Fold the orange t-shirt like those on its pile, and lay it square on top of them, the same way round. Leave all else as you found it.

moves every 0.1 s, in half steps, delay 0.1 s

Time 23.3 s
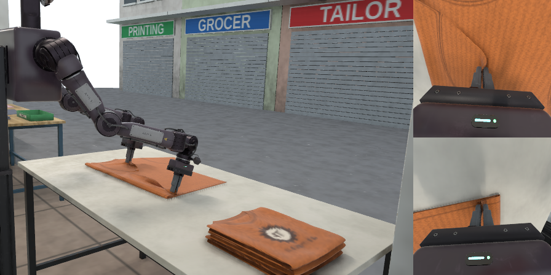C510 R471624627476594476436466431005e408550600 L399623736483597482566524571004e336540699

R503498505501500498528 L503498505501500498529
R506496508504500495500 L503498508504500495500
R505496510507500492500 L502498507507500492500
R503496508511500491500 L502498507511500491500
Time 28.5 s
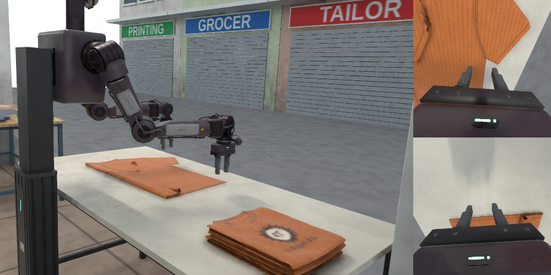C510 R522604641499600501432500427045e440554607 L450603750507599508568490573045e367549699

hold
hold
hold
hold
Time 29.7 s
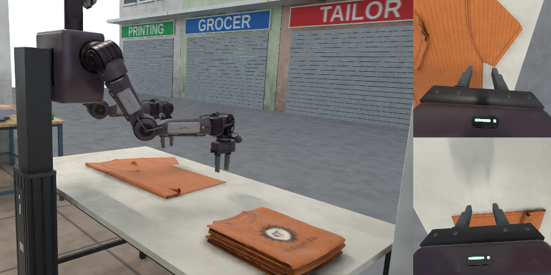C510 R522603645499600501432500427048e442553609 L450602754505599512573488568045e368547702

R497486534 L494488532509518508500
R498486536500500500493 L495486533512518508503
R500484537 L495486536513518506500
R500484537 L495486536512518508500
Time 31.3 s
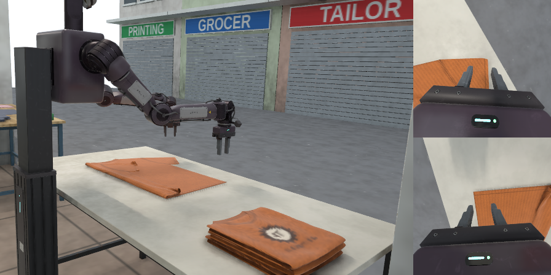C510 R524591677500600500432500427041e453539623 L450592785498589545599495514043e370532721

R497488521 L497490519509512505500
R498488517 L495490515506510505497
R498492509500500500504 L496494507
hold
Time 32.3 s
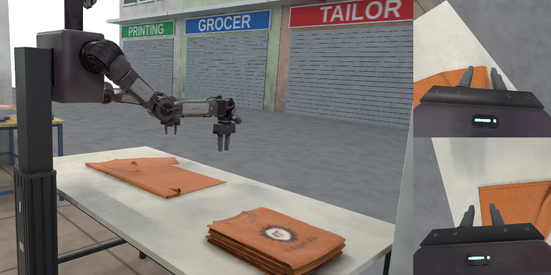C510 R524589684500600501432500427035e455535626 L450590791499586552600500502041e370529723

L497496495
hold
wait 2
R497502497 L497502497
R497512497e506506502 L497512497e508510497
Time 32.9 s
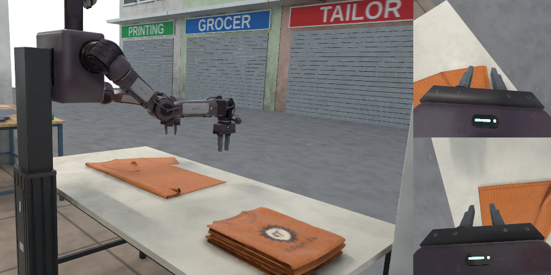C510 R524589684500600501432500427035e455535626 L450589791499586552600500502041e370529723

R497526497e506522505 L497526497e507528498
R496540499e506532505 L495540496e507536498
R497548500e507532504 L498548499e510534498
R496550499e506534502 L497552497e511534496
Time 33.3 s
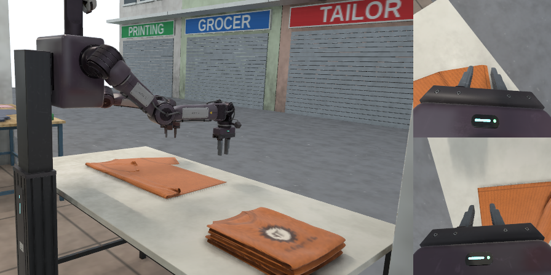C510 R524595684500600501432500427035e455541626 L450596791499586552600500502041e370535723

R497542497e506532502 L497542497e510534498
R497538497e507532504 L496538499e508534499
R497538497e507532504 L496538499e508536499
R496540499e505534504 L496540499e508536499
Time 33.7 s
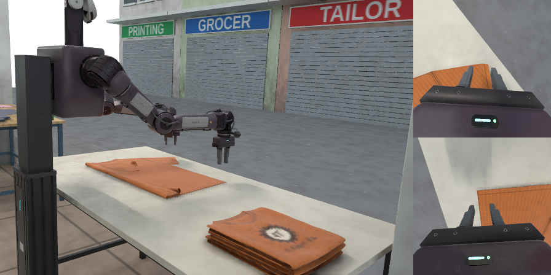C510 R524606684500600501432500427035e455550626 L450606791499586552600500502041e371545722

R496540499e505534504 L497542497e508536499
R496536499e505534504 L497536497e507536501
R497524497e506530505 L497524497e504534501
R497508497e505512504
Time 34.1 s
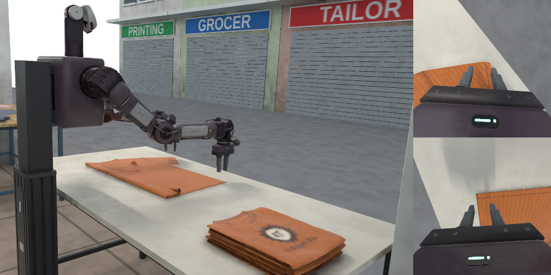C510 R524615684500600500432500427035e455560626 L450616791499586552600500502041e370554723

hold
hold
hold
L497500497
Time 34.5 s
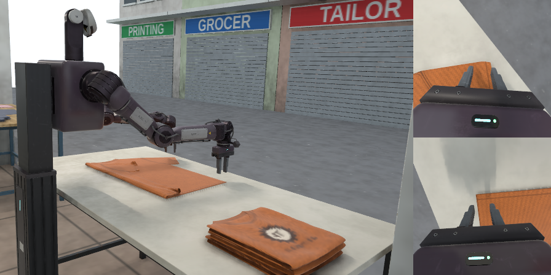C510 R524616684500600501432501427035e455563626 L450617791499586552600500502041e370557723

R498500499 L497500497
R498506499 L497504497
R497512497 L498508499501500498500
R497516497 L500512500
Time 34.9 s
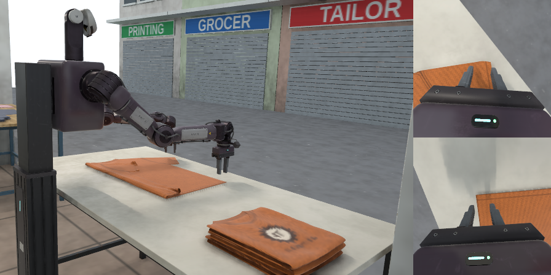C510 R524617684500600500432500427035e455563626 L450618791499586552600500502041e370557723

R497520497 L499518502
R497522497 L497518500
R497520497 L497516500
R498518496 L497514500
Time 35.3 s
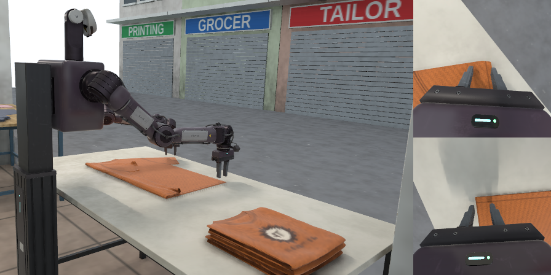C510 R524622684500600501432500427035e456563625 L451621791499585552600499502041e372556722

R500514497 L497510500
R497508497 L496506499
R497502497502500501500
hold
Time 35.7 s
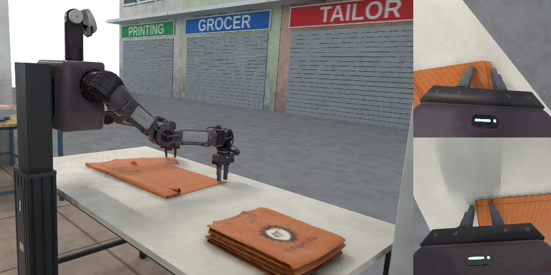C510 R525625683500600501432500427035e456562625 L451624792499585552600499502041e374555721

hold
hold
R496500499 L497500497
R496502499 L497502497
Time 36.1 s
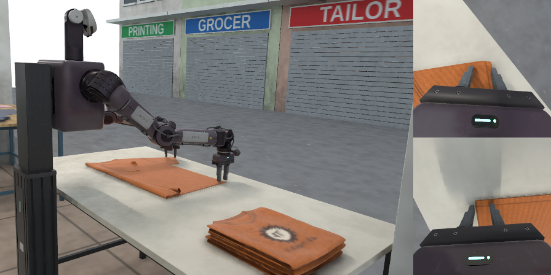C510 R525625683499600501432500427035e457562625 L451625792499585552600499502041e374555721

R496504499 L497504497
R497504497 L495504496
R497502497 L495502496
R497502497 L495504496
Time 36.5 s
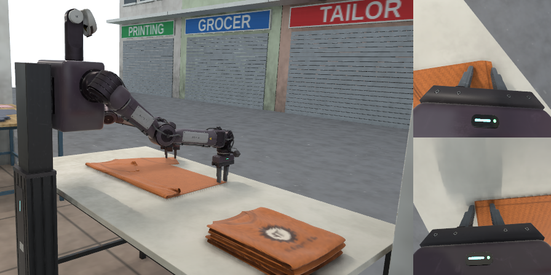C510 R525627683499600501432500427035e457562625 L451626792499585552600499502041e375555721

R496506499 L495504496
L495506496
hold
R497506497500500500495 L494506498500500500494
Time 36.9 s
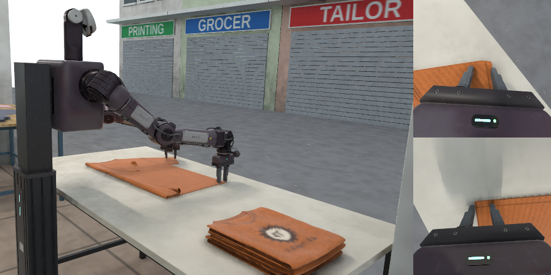C510 R525627683499600501432500427035e457561625 L451626792500585552600499502041e376554720

L493504496
R495506496500500500490 L490506496499500502490
R494504495
R493506496501500498497 L490506496500500500490
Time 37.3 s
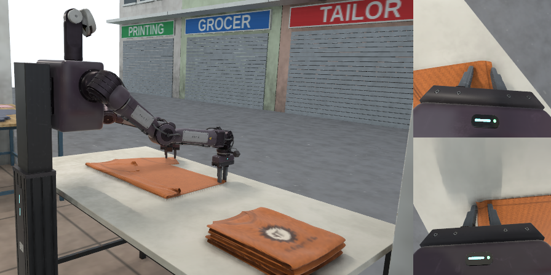C510 R525627683499600501432500427025e457561625 L451626792499585553600499502033e375554720

R493506496 L489506498500500500495
R491506495500500500496 L487506497499500502490
L489506498499500502496
R494506495500498500497 L489506498499500502497
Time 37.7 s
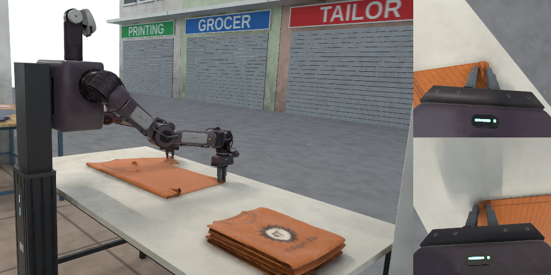C510 R524627683500600501432501427018e456563625 L450626792500585553600499502020e373556721

R492506493 L487506497
R492506493502500501496 L487506497499500502492
R491506495 L487506497
R491506495499500502497 L489506498500500500497
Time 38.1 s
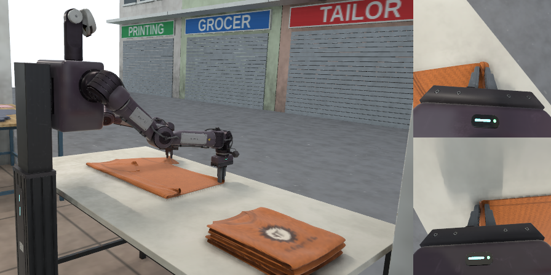C510 R524627682500600502432501427011e455564624 L449626792500585553600499502012e372557721

L489506498
R494506495500500500497 L487506499499500502497
R492506493 L487508499
R492506493 L489508498
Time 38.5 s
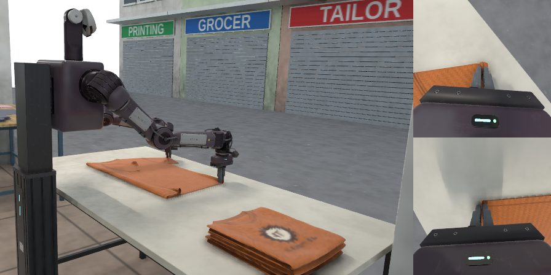C510 R523627681500600501432501427004e455565624 L448626792500585553600499502005e370558722

R491506495 L489506498
R491506495 L489506498
L489508498
hold
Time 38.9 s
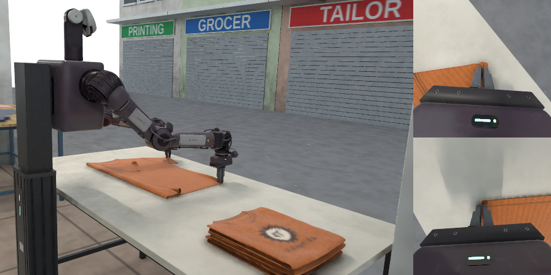C510 R522627681500600501432501427004e454566623 L447626792500585553600499502005e369559722

L491506498
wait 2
R494502495 L488496495497496497500
R492496493 L484484491497492495500
R488492492 L485474490497490495500
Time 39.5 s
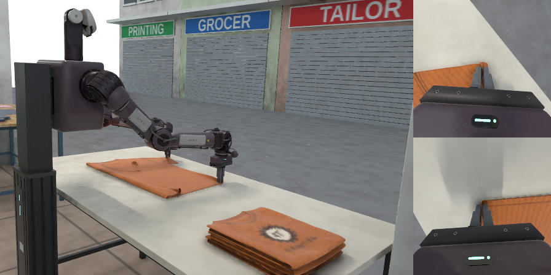C510 R522627681500600501432501427004e454566623 L446626791500585552600498503005e368560722

R488486492501500498490 L488466487495490493500
R491482492 L485464484497490492500
R491482492501500498500 L482462481497488492500
R491482492 L482462481495488490500
